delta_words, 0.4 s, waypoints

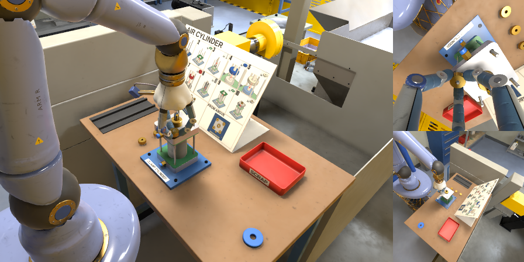R -47 484 587, 0 100 0, 51 0 86, 21, tips 0 -18 146, 14 9 144, -17 10 146. Base. Camera 646, 2 64 77, 100 -3 0

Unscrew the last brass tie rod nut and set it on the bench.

R right 1 up 1 ccw 42 close 15t500518491i481488488m523486486 B500500500
